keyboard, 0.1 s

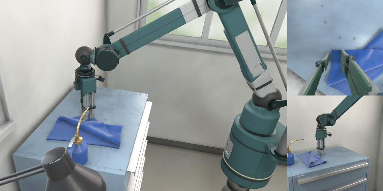R -232 691 1035, 0 100 0, 57 0 -82, 44. Camera 718, 4 48 88, 100 -9 0

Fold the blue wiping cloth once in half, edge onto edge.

> d2 s2 x35
